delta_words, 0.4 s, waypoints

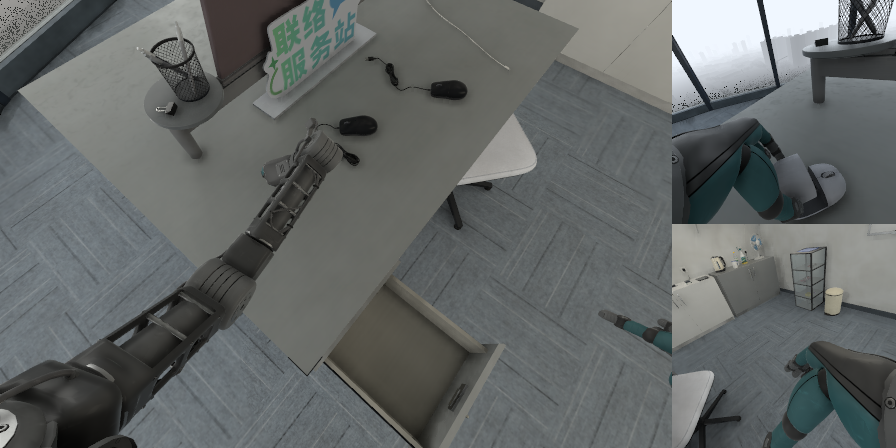R 506 508 39, -8 76 65, 97 22 -14, 96, tips 15 -12 123, 21 106 124, 4 106 125, -13 107 122. L -157 695 453, -10 93 36, 97 0 26, 35, tips 15 -12 124, 15 -79 125, 6 -45 63, -10 -43 56. Base. Head 16 67. Camera 1512, 0 92 40, 100 0 0

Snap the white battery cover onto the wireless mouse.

R right 0 L left 3 down 21 away 11 cw 1 close 15t501478497i502521496m500500500r500501501
